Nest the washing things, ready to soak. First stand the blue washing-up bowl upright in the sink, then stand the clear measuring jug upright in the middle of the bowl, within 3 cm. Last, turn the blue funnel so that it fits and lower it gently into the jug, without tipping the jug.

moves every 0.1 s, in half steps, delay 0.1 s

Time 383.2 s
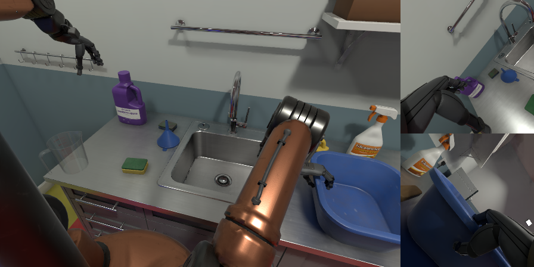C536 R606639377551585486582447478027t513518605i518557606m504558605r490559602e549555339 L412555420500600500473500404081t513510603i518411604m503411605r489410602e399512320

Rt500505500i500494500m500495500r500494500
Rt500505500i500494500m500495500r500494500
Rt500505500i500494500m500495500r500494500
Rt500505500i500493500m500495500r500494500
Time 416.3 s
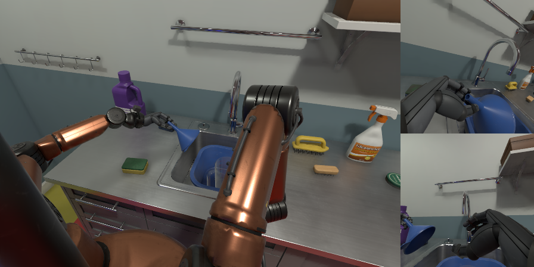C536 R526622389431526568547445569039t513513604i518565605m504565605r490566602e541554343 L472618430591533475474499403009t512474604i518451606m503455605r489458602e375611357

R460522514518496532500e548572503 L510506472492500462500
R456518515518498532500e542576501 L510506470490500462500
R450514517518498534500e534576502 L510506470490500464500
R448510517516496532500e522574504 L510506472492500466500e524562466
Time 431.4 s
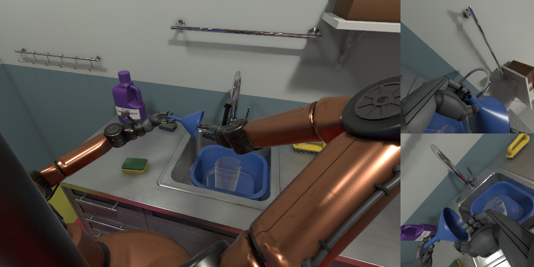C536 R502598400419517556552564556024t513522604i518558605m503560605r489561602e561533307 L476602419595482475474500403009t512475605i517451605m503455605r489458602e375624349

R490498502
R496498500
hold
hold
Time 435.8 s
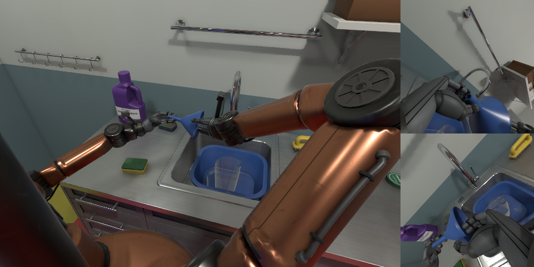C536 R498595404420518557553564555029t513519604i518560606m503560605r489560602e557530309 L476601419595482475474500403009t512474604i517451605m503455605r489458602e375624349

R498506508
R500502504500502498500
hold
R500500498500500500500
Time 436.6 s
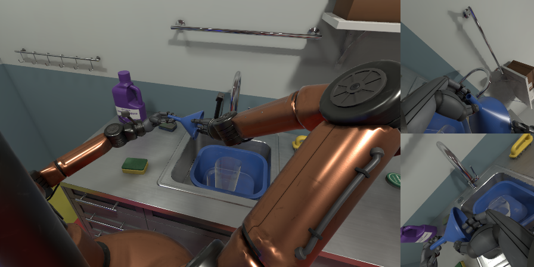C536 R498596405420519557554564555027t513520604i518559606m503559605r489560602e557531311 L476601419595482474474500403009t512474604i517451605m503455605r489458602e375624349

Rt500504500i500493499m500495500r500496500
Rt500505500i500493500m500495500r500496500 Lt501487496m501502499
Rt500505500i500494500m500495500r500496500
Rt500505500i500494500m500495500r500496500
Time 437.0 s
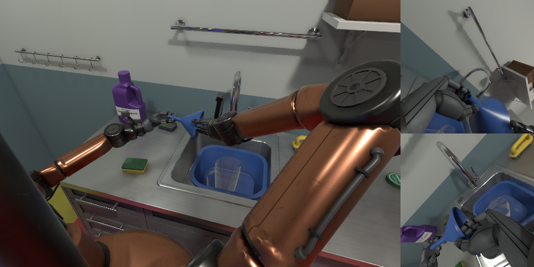C536 R498596405420519557554564555013t513525605i518550606m503553605r489554602e557531311 L476601419595482474474500403009t512474604i517451605m503455605r489458602e375624349

Rt500505500i500493500m500494500r500496500
Rt499506500i500494500m500495500r500496500 Lt502489497i501510496
Rt499506500m500494500r500496500 Lt502491498i501509497
Rt500503499m500494499r500496500
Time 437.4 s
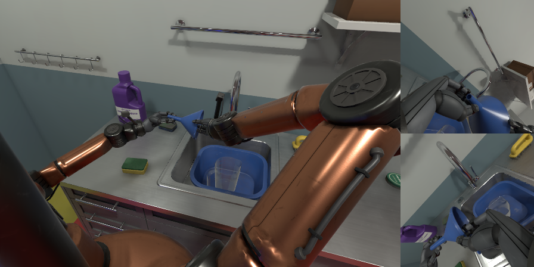C536 R498596405420519557554564555003t512530605i518544606m503546606r489550602e557531311 L476602419595482475474500403009t512474604i518451605m503455605r489458602e375624349

Rt501505498i499496498m500499499r500499500 Li499508498
Rt501511496i499492497m500500499r501499500
Rt502516494i499490496m501499498r501498499
hold
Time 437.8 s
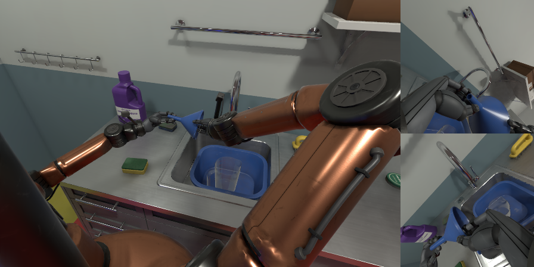C536 R498596405420519557554564555000t513531604i518543606m503544604r490549602e557531311 L476601419595482475474500403009t512475605i518451606m503455605r489458602e375624349

hold
Rt501514495m500499500 Lt501495499i499504499m500501500
Lt500499500i500501500m500499500
Lt500502500i500498500m500498500r500498500
Lt500504500i500496500m500495500r500495500
Lt500510499i500488499m500487500r500482501
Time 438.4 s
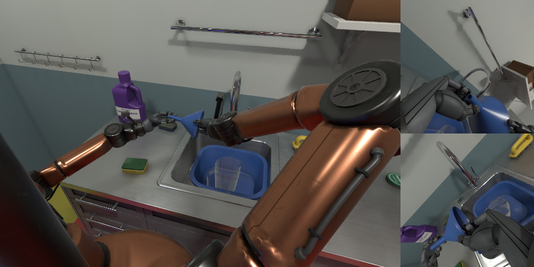C536 R498596405420518557554564555000t513532604i518543606m504543604r490549602e557531311 L476601419595482475474500403014t512477605i518449606m503453605r489456602e375624349

Lt501516499i500482499m500483500r500479501
Lt500510500i500486499m500486500r500484500
Lt500505500m500489500r500490499
Lr500494499
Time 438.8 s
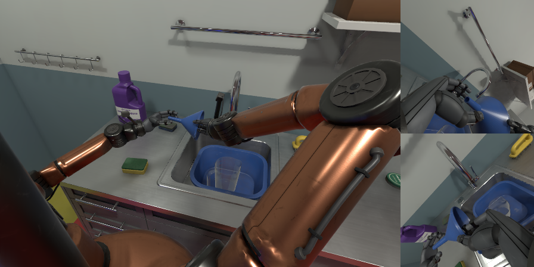C536 R498596405420519557554564555000t513532604i518543606m504543604r490549602e557531311 L476601419595482474474500403043t512490605i518433605m503435605r489436602e375624349

hold
hold
hold
L494500500
L484502504
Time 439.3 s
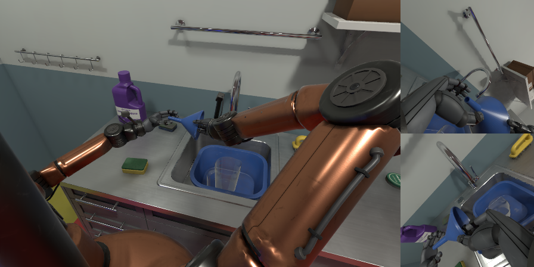C536 R498596405420519557554564555000t513532604i518543606m504543604r490549602e557531311 L476601419595482474474500403045t512490604i518432605m503432605r489432602e375624349

R502502500500498496500 L468504508
R506506500502496490500 L450508511
R510510502504494482500 L438506513502500504500
R514514502506492476500 L434502511502500508500
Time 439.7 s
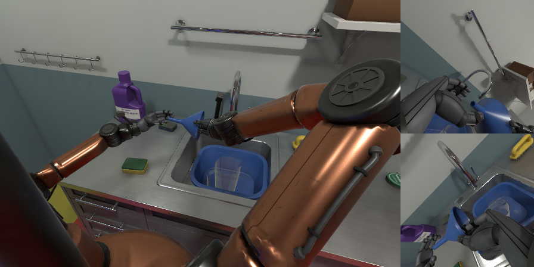C536 R499598405420522556556561556000t513532604i518543606m504543604r490549602e556530311 L467603422595483475474500403045t512490604i518432605m503432605r489432602e372625346

R516518504508490470500 L438494505504500516500
R518522504508490466500 L446486499506500524500
R518522502508490466500 L456480493508500530500
R520522502510488466500 L462474488508500532500e460426490
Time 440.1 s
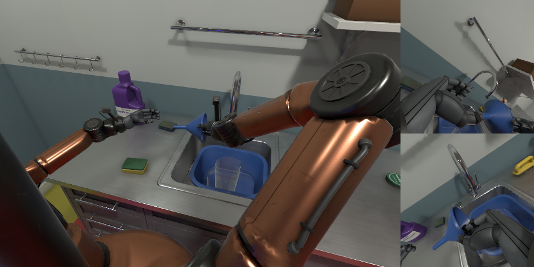C536 R503602406423538552564543563000t513532604i518543606m504543604r490549602e552528313 L455602422597497474474500403045t512490604i518432605m503432605r489432602e364613344

R520524502508488466500 L462472486508500534500
R518524502508488464500 L464472486508502536500
R516524502508488464500e492504512 L464472486508502536500
R518524504508490466500 L464472486510500536500
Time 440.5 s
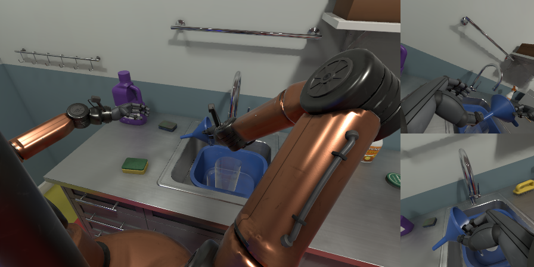C536 R507608406431554548566521572000t513532604i518543606m504543604r490549602e551529315 L447597420594524475474500403045t512490604i518432605m503432605r489432602e356595341

R520522504508490466500 L464472486510500536500
R518522502510488464500 L466472484508500536500
R518524502508488464500 L466472486508500534500
R516524502508488466500 L470476488508500530500
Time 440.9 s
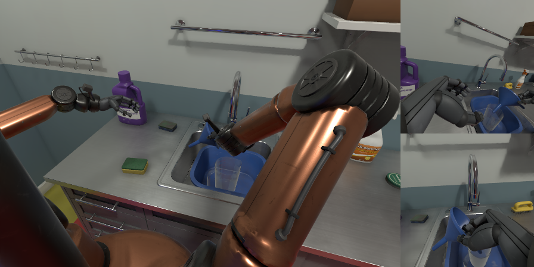C536 R511614407443568546563499578000t513532604i518543606m504543604r490549602e549530318 L438592417584550478474500403045t512490604i518432605m503432605r489432602e354577336

R518524502508490466500 L476480490506502524500
R518524502508490466500 L484486492504502516500
R516524502508488464500 L492492496502500510500
R516524502508488464500
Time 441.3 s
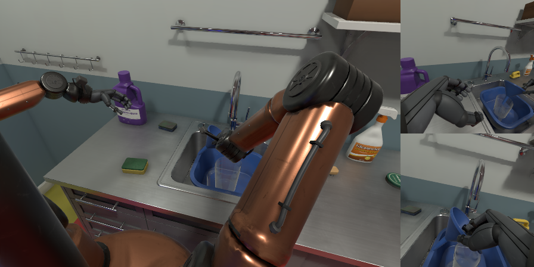C536 R515620407459578547553479582000t513532604i518543606m504543604r490549602e547532322 L434589415575563480474500403045t512490604i518432605m503432605r489432602e354568334

R516524502508488466500
R518526502508490466500
R518526504510490466500t502513495m500498499
R518524504510488464500
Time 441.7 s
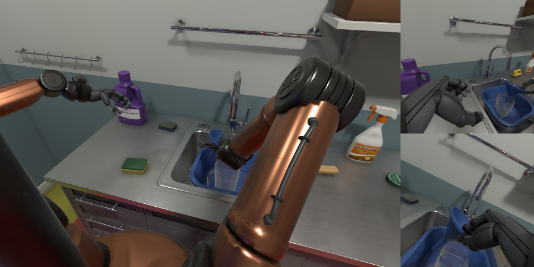C536 R520626408476584549538462584000t513532604i518543606m504543604r490549602e545535327 L434589415574564480474500403045t512490604i518432605m503432605r489432602e354568334

R522524504508488464500
R526524506508488466500
R526522508508490468500
R526520508506492470500
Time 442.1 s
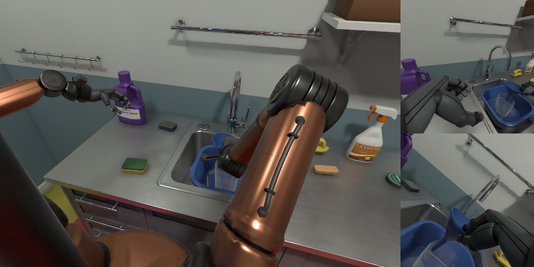C536 R525631409494585553519449584000t513532604i518543606m504543604r490548602e544539332 L434589415574564480474500403045t512490604i518432605m503432605r489432602e354568334

R522514506506492476500
R516510504504494482500
R510506502502498490500
hold
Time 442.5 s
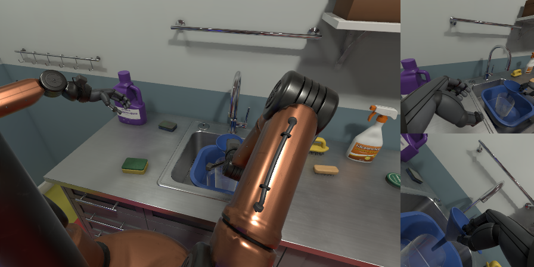C536 R530634411506583556506444583000t513532604i518543606m504543604r490548602e544542334 L434589415574564480474500403045t512490604i518432605m503432605r489432602e354568334

hold
hold
R502512502498498500500
R504528508496496502500
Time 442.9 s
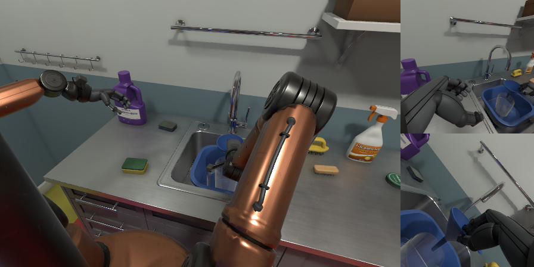C536 R530635411506583555505444583000t513532604i518543606m504543604r490548602e544543334 L434589415574564480474500403045t512490604i518432605m503432605r489432602e354568334

R508548512494496504500
R508566516490496504500
R506576514488496502500
R504576508486496502500
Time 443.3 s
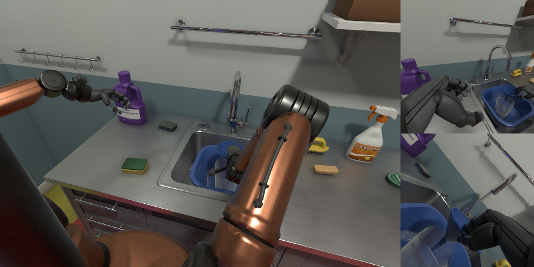C536 R531649414502587550504450587000t513532604i518543606m504543604r490548602e546552339 L434589415574564480474500403045t512490604i518432605m503432605r489432602e354568334

R502566502488498502500
R500554500490500502500
R500538500492500500500
R500526500
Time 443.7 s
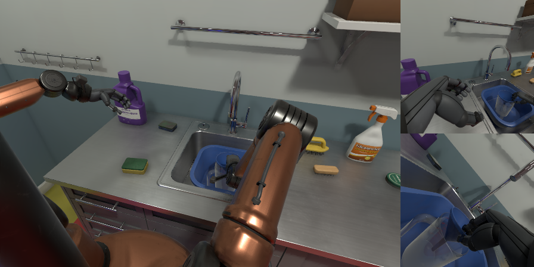C536 R531661414501591542503458591000t513532604i518543606m504543604r490548602e546561343 L434589415574564480474500403045t512490604i518432605m503432605r489432602e354568334

R500516500498500500500
R500508498
R500502500
hold
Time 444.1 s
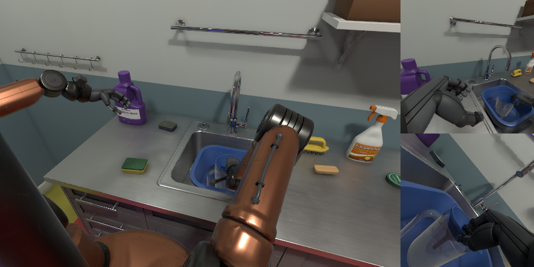C536 R531664414501591542503458591000t513532604i518543606m504543604r490548602e546562344 L434589415574564480474500403045t512490604i518432605m503432605r489432602e354568334

hold
R500494500t501510497i499493498m500499500
R500490500t500503499i500498499r500499500
R500484500t500499500i500501500m500501500r500501500
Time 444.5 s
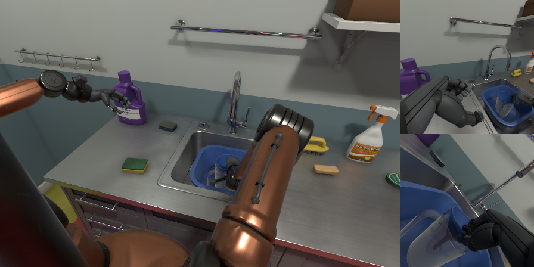C536 R531663414501591542503458591000t513531605i518543606m504543604r490548602e546562344 L434589415574564480474500403045t512490604i518432605m503432605r489432602e354568334

R500480498t500497500i500503500m500504500r500504500
R500476498t500495500i500505500m500506500r500505500
R498470496t500483500i501520499m500516501r500512500
R500454488t500485500i500519500r500513500
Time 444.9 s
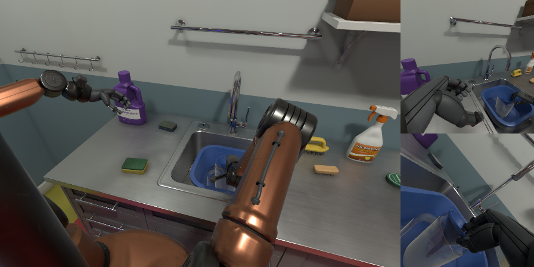C536 R531658414501591542503458591014t513524605i518550606m504550604r490554602e545557342 L434589415574564480474500403045t512490604i518432605m503432605r489432602e354568334

R500438474t500490500i500513500m500513501r500509500
R503430456t500498500i499504500
R507428438
R511426426
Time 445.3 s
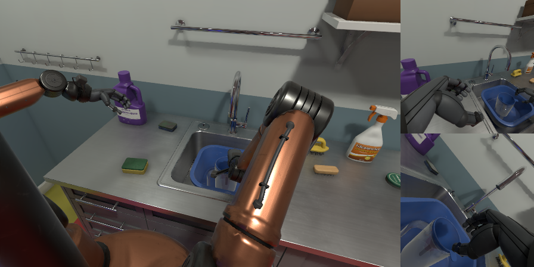C536 R532643405501591542503458591036t513515605i518563606m504563605r490563602e547543333 L434589415574564480474500403045t512490604i518432605m503432605r489432602e354568334

R511426418
R511428416
R511428418
R511432422
